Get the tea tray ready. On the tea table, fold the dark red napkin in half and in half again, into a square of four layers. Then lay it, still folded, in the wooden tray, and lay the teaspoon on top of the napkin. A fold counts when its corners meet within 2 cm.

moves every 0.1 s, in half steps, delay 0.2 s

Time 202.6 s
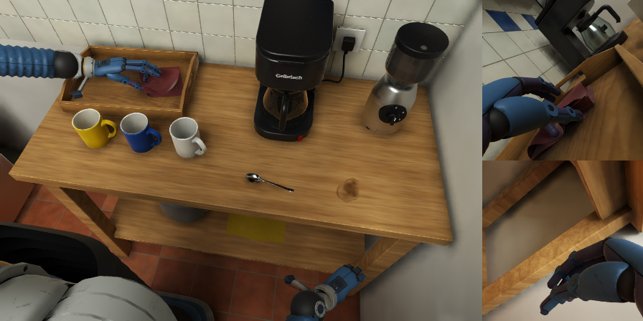C556 R570763316540591514571460558015t515527644i523556642m506556642r489557638e479697187 L409701461557582504419557483051t535439640i524374637m506372642r490437637e279608393

hold
Lt500498499
Lt504499499
Lt505498499
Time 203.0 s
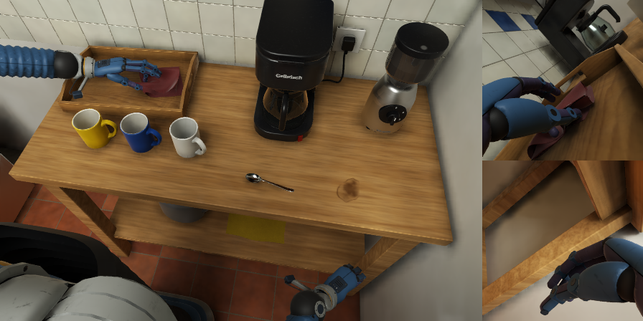C556 R570762316540591514571460558015t515527644i523556642m506556642r489557638e479697187 L409702461557582504419557483048t535436639i524374637m506372642r490437637e279608393

Lt505498499
Lt505500499
Lt505503500
Lt505502500
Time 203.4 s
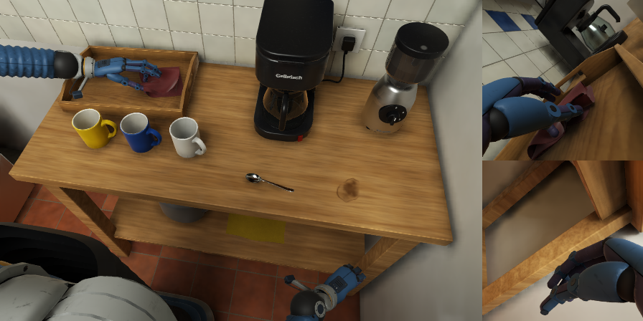C556 R570762316540591514571460558015t515527644i523556642m506556642r489557638e479697187 L409702461557582504419557483046t541434638i524374637m506372642r490437637e279608393

Lt502499499
Lt501499499
hold
Lt500498500
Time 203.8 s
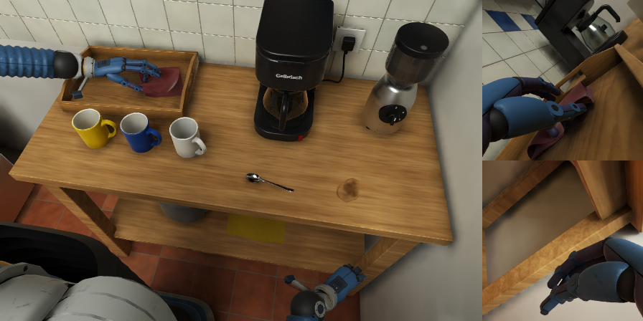C556 R570762316540591514571460558015t515527644i523556642m506556642r489557638e479697187 L409702461557582504419557483047t546435637i524374637m506372642r490437637e279608393

hold
Lt500499500
Lt500505501
hold
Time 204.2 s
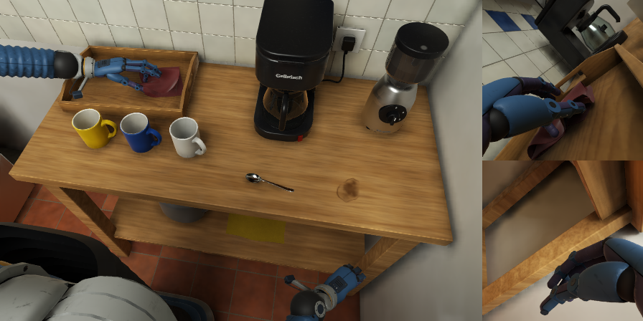C556 R570762316540591514571460558015t515527644i523556642m506556642r489557638e479697187 L409702461557582504419557483046t546434637i524374637m506372642r490437637e279608393

Lt500504501
Lt500502501
Lt500503501
Lt500501501
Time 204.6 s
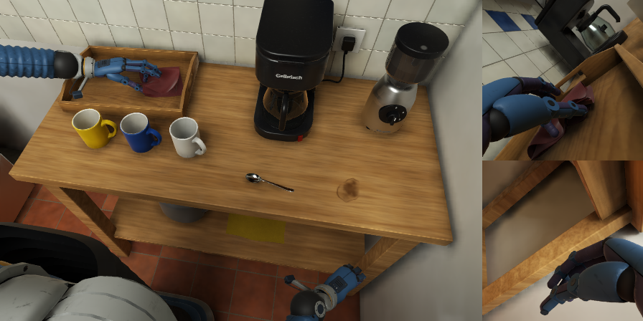C556 R570762316540591514571460558015t515527644i523556642m506556642r489557638e479697187 L409702461557582504419557483051t546439638i524374637m506372642r490437637e279608393

Lt500496499
Lt500492497
Lt500497499
hold
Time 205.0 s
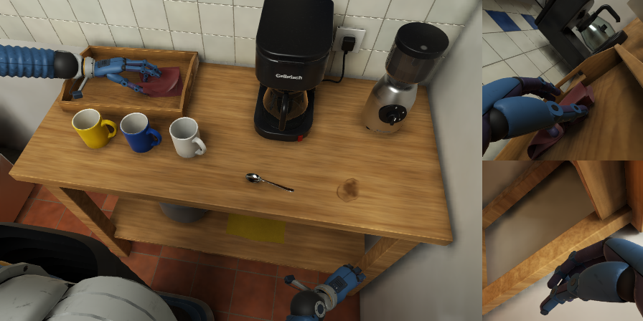C556 R570762316540591514571460558015t515527644i523556642m506556642r489557638e479697187 L409702461557582504419557483050t546438638i524374637m506372642r490437637e279608393

hold
Lt500501500
Lt500501500
Lt495500501
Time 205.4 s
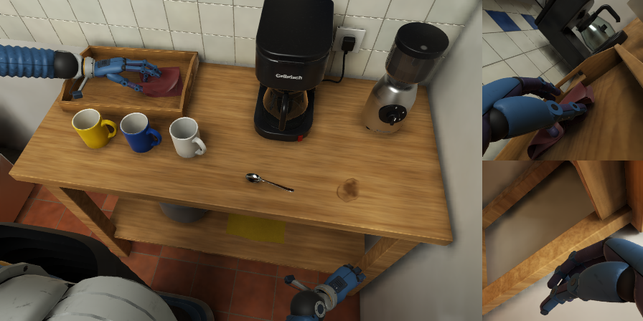C556 R570762316540591514571460558015t515527644i523556642m506556642r489557638e479697187 L409702461557582504419557483048t546436638i524374637m506372642r490437637e279608393

Lt495498500
Lt495498500
Lt495498500
Lt495498500
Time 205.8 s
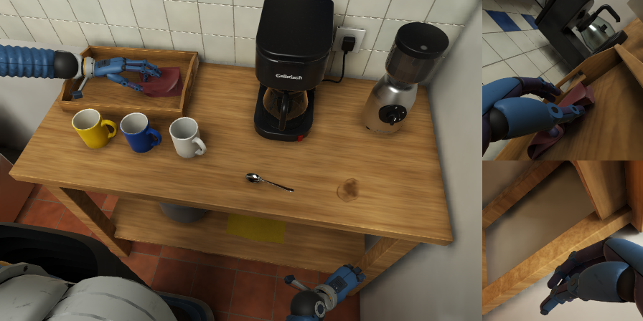C556 R570762316540591514571460558015t515527644i523556642m506556642r489557638e479697187 L409702461557582504419557483047t542435638i524374637m506372642r490437637e279608393

Lt495498500
Lt495499500
hold
hold
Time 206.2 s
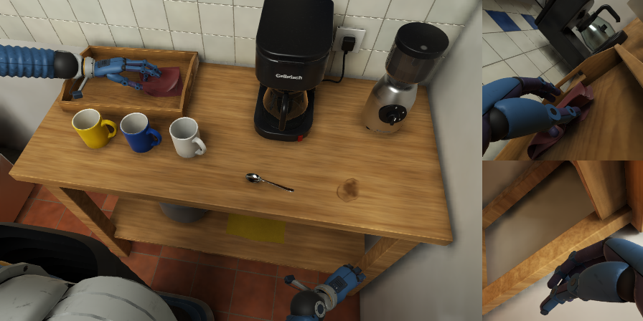C556 R570762316540591514571460558015t515527644i523556642m506556642r489557638e479697187 L409702461557582504419557483045t535433638i524374637m506372642r490437637e279608393

Lt500499500
hold
Lt500500501
Lt500504501
hold
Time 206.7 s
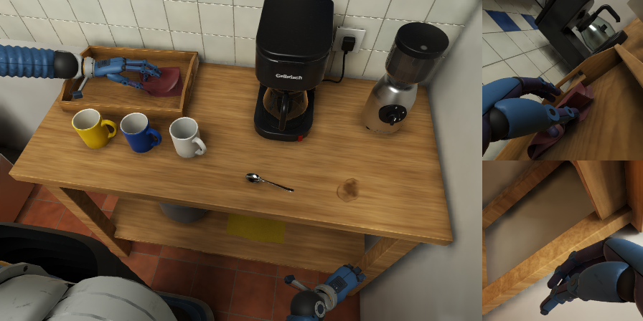C556 R570762316540591514571460558015t515527644i523556642m506556642r489557638e479697187 L409702461557582504419557483045t533433638i524374637m506372642r490437637e279608393

Lt500496498
Lt500498500
Lt500498500
hold
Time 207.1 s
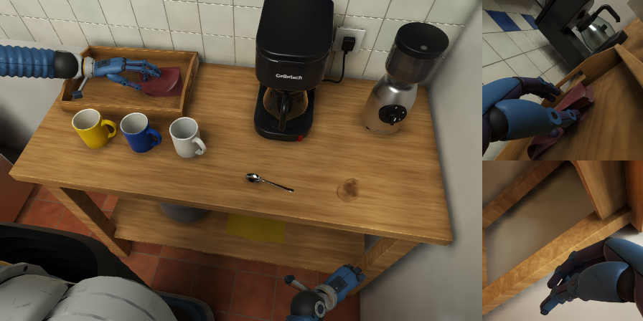C556 R570762316540591514571460558015t515527644i523556642m506556642r489557638e479697187 L409702461557582504419557483047t533435639i524374637m506372642r490437637e279608393

Lt500503501
Lt499506502
Lt500504502
Lt500499500
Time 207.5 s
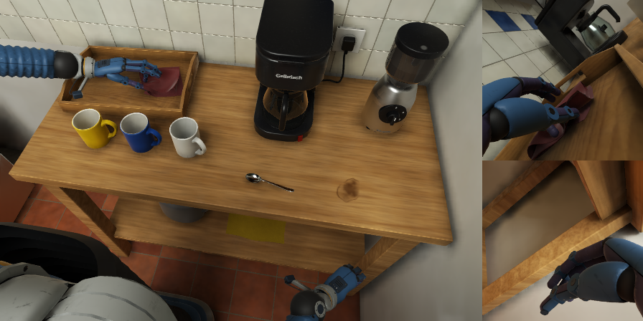C556 R570762316540591514571460558015t515527644i523556642m506556642r489557638e479697187 L409702461557582504419557483046t533434639i524374637m506372642r490437637e279608393

Lt500498499
Lt500502501
Lt500501500
Lt500498500
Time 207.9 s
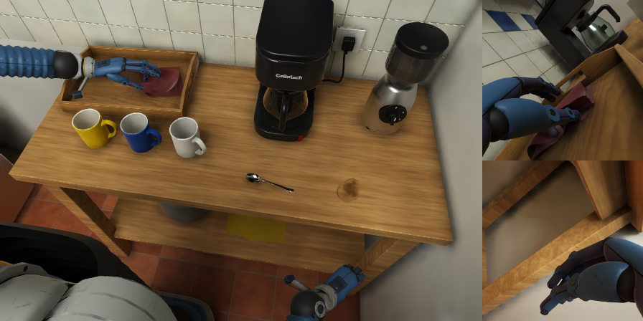C556 R570762316540591514571460558015t515527644i523556642m506556642r489557638e479697187 L409702461557582504419557483048t533436640i524374637m506372642r490437637e279608393

Lt500498499
Lt500498499
Lt500498499
Lt500496499
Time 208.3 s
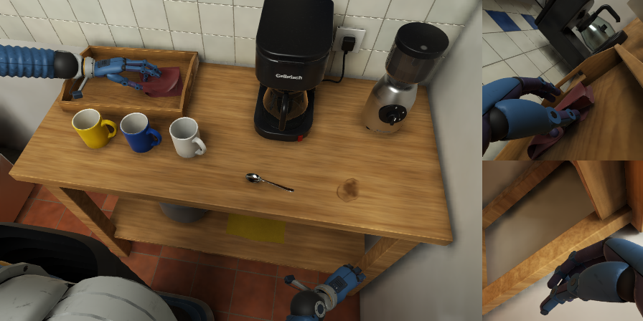C556 R570762316540591514571460558015t515527644i523556642m506556642r489557638e479697187 L409702461557582504419557483048t533436639i524374637m506372642r490437637e279608393

Lt500501501
Lt500503502
Lt500507503
Lt500507502
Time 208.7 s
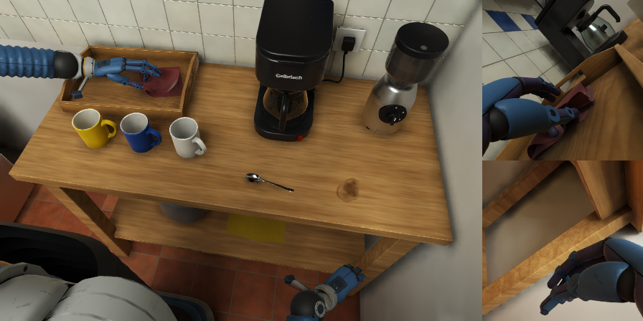C556 R570762316540591514571460558015t515527644i523556642m506556642r489557638e479697187 L409702461557582504419557483045t533433639i524374637m506372642r490437637e279608393

Lt500506502
Lt499509503
Lt499509503
Lt499507502
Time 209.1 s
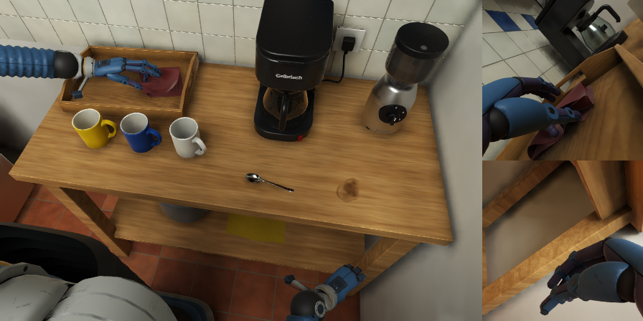C556 R570762316540591514571460558015t515527644i523556642m506556642r489557638e479697187 L409701461557582504419557483050t533438640i524374637m506372642r490438637e279608393

Lt500503501
Lt500499500
Lt500498500
Lt500501500
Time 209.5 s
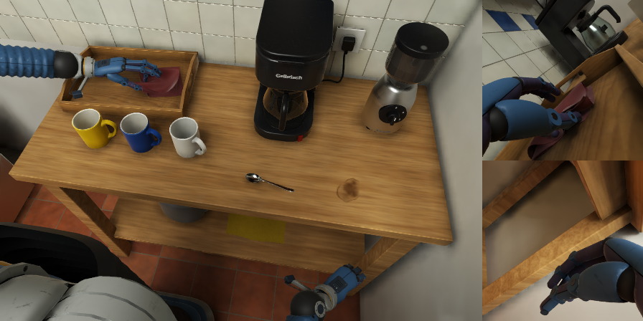C556 R570762316540591514571460558015t515527644i523556642m506556642r489557638e479697187 L409701461557582504420557482051t532439641i524374637m506372642r490438637e279608393

Lt500504501
Lt505500499
Lt505503501
Lt505502500
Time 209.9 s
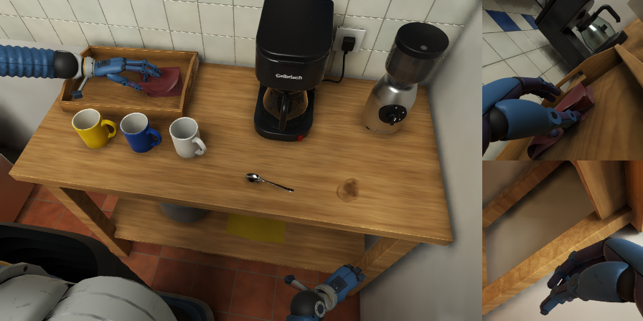C556 R570762316540591514571460558015t515527644i523556642m506556642r489557638e479697187 L409701461557582504419557483050t532438640i524374637m506372642r490437637e279608393

Lt505503501
Lt504505501
Lt503503501
Lt501504501
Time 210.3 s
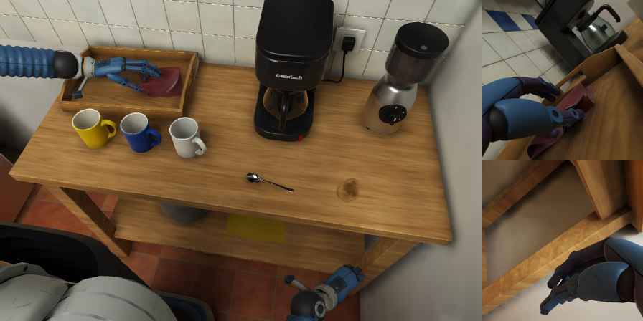C556 R570762316540591514571460558015t515527644i523556642m506556642r489557638e479697187 L409702461557582504419557483051t539439640i524374637m506372642r490437637e279608393

hold
Lt501505502
Lt501502501
Lt500503501
Lt500509502
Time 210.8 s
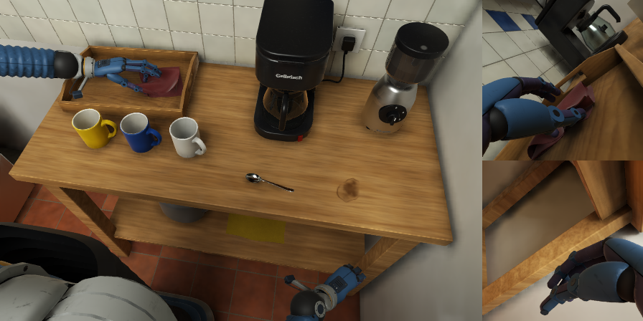C556 R570762316540591514571460558015t515527644i523556642m506556642r489557638e479697187 L409701461557582504419557482052t541440640i524374637m506372642r490437637e279608393

Lt500508502
Lt500502501
Lt500498500
L500506498t505498499
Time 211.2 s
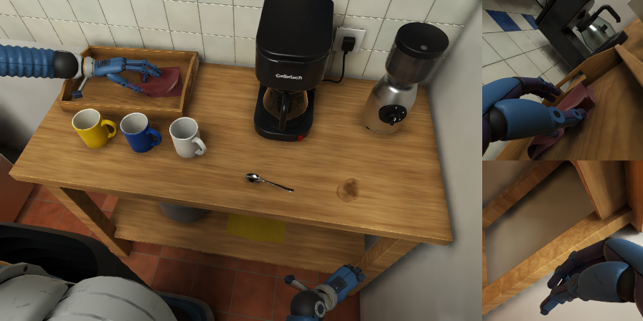C556 R570762316540591514571460558015t515527644i523556642m506556642r489557638e479697187 L409701461557582504420557482053t541441640i524374637m506372642r490438637e279608393

Lt506506501
Lt506508501
Lt506509501
Lt506506501
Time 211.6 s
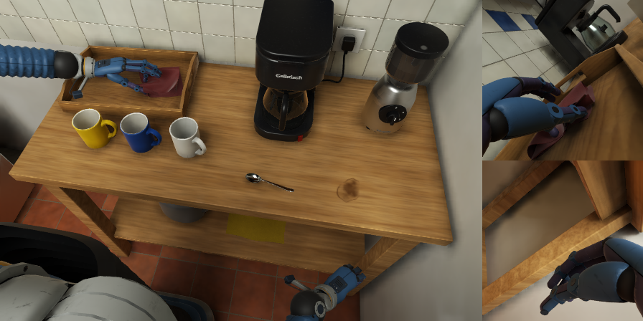C556 R570762316540591514571460558015t515527644i523556642m506556642r489557638e479697187 L409702461557582504419557483052t545440639i524374637m506372642r490437637e279608393

Lt505498498
Lt505498498
Lt503498499
Lt499498500
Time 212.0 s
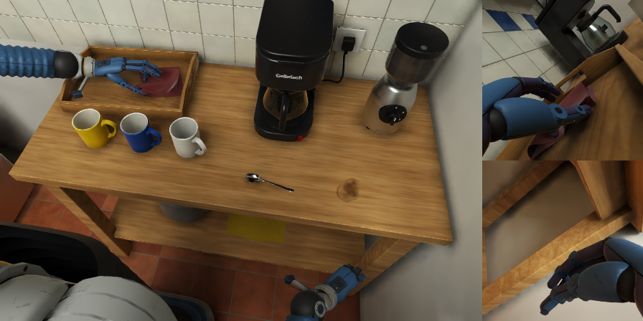C556 R570762316540591514571460558015t515527644i523556642m506556642r489557638e479697187 L409701461557582504419557482055t551443639i524374637m506372642r490438637e279608393

Lt497502502
Lt497507503
Lt499509503
Lt499506502
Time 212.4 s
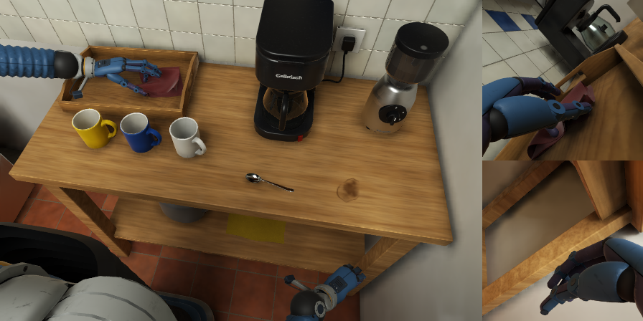C556 R570762316540591514571460558015t515527644i523556642m506556642r489557638e479697187 L409702461557582504419557483053t552441638i524374637m506372642r490437637e279608393

Lt498502501
L498504498t497498500
L494500498t497498500
L486494496500498502500t498498500
L476488494500498504500t501501500
